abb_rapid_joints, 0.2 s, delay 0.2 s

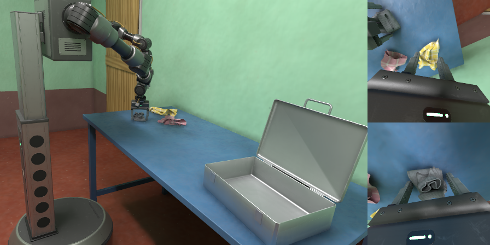R joints 60 -10 -101 46 -53 -14 77, 516 73 18, 8 19 -98, -90 44 1, 86. L joints 87 18 -109 69 -66 -2 102, 638 198 202, 14 0 -99, 64 76 9, 45. Torso joints 881. Base. Camera -301 -1501 541, 57 77 -29, 81 -58 8
T_ROB_R: MoveAbsJ [60.0,-9.9,-101.4,45.8,-52.5,-14.1,77.5], vmax, fine, tool0;
T_ROB_R: g_MoveTo 85.8;
T_ROB_L: MoveAbsJ [87.3,18.3,-108.5,69.3,-66.1,-1.8,101.8], vmax, fine, tool0;
T_ROB_L: g_MoveTo 45.2;
Set_torso [881.0];
Set_base [0.0,0.0,0.0];

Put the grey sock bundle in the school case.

T_ROB_R: MoveAbsJ [60.0,-10.2,-101.4,45.8,-52.7,-14.8,78.1], vmax, fine, tool0;
T_ROB_R: g_MoveTo 79.9;
